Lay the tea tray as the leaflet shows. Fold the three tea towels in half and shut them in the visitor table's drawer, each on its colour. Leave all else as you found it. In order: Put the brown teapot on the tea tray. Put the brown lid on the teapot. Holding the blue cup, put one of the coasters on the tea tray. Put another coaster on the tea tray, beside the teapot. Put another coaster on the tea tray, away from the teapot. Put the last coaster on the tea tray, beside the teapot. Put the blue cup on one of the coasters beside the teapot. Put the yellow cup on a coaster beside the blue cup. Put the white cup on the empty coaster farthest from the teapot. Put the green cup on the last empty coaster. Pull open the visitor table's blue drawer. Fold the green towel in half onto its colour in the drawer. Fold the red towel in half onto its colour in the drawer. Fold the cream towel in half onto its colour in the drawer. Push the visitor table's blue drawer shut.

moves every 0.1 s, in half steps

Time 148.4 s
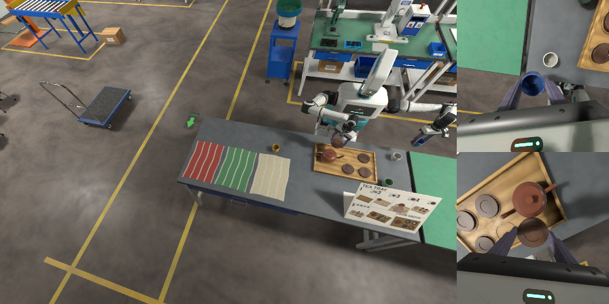C558 R681837464501600501440500580082e622783508 L810827451500600501400500499056e859793497

R567518473498490499500
R560526474
R555530477
R550534477
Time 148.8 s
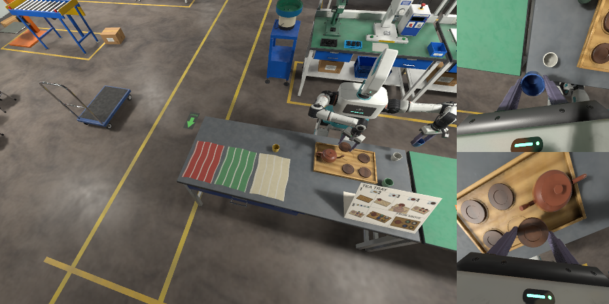C558 R695843458501600501436500577082e633784498 L810827451500600501400500499056e859793497

R548536476
R543536478
R537536483
R524534488
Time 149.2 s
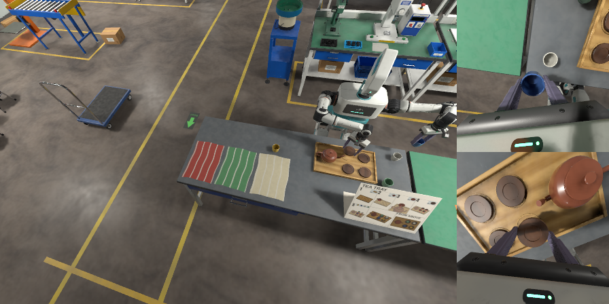C558 R705851454501600501436500577082e641788492 L810827451500600501400500499056e859793497

R512534492
R501532496
R499528502
R499524502
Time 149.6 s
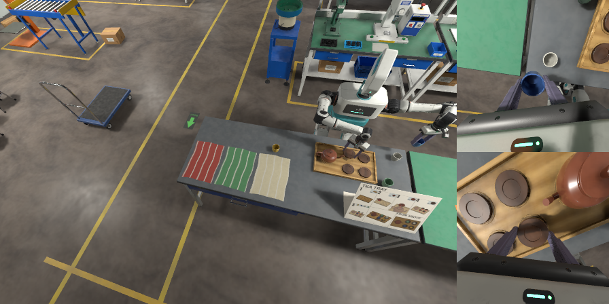C558 R706858453501600500436500577082e642791491 L810827451500600501400500499056e859793497

R500522500
R500516500
R500508500
R500504500
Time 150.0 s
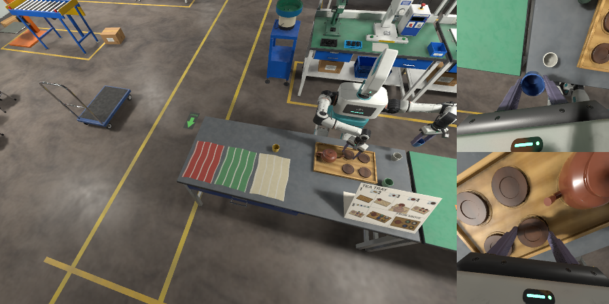C558 R706862453501600500436500577082e641793491 L810827451500600501400500499056e859793497

hold
hold
R500498500
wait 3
R500502500
R499504502
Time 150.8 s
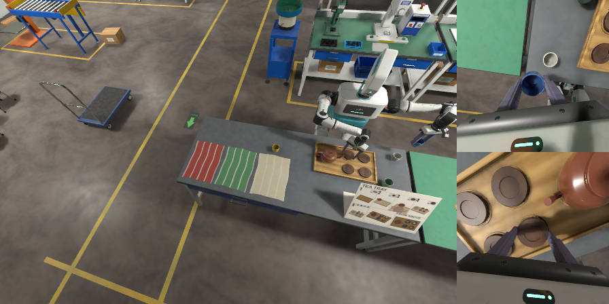C558 R706862453501600500436500577082e641793490 L810827451500600501400500499056e859793497

R499506502
R499506502
R499506502
R502504501
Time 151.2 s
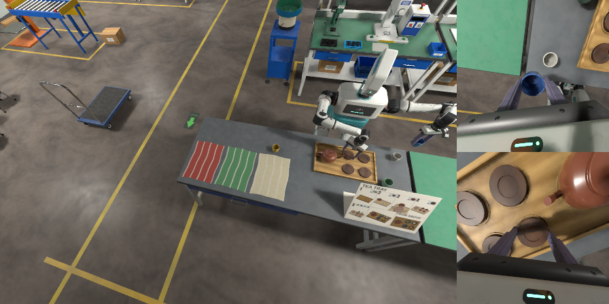C558 R706863453501600500436500577082e641794490 L810827451500600501400500499056e859793497

R502506501
R500508500
R500500500
hold
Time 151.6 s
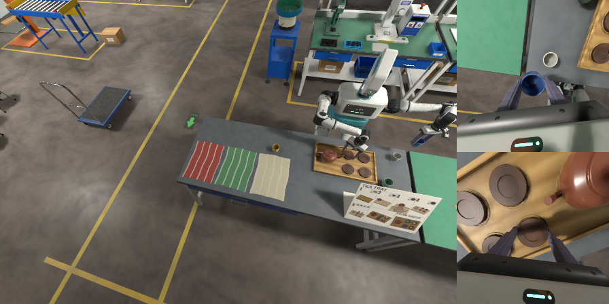C558 R706863453501600501436500577082e641794490 L810827451500600501400500499056e859793497

hold
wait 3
R500500500500500500514
R500500500500498500511
hold
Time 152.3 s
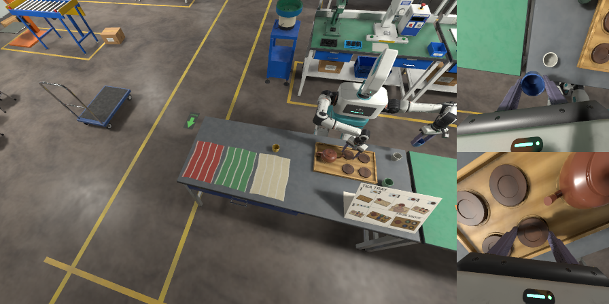C558 R706863453501600500436500577082e641794490 L810827451500600501400500499056e859793497

R500500500500500500500
hold
hold
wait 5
R501502498
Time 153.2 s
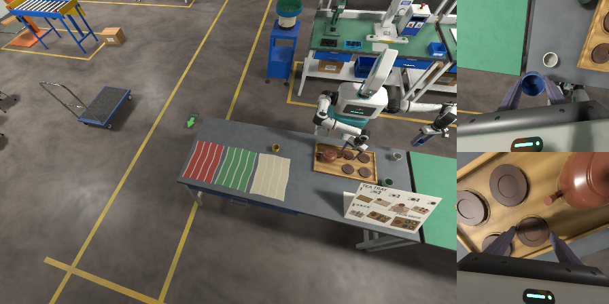C558 R706863453501600500436500577093e641794490 L810827451500600501400500499056e859793497

R503504497
hold
R503502499
R501502496
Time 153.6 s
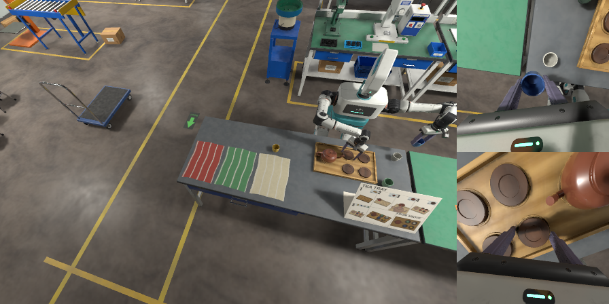C558 R707864453501600500436500577093e642794490 L810827451500600501400500499056e859793497

R501502496
hold
R503500499
R503500497
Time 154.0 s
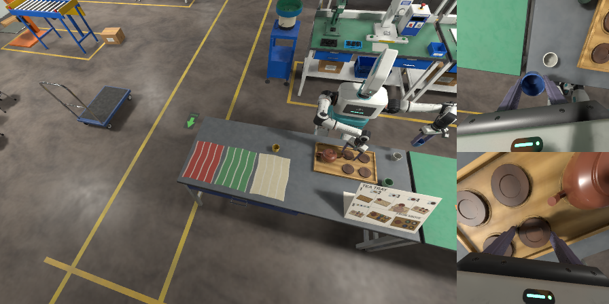C558 R707864452501600500436500577093e642795490 L810827451500600501400500499056e859793497

hold
R501500496
hold
hold
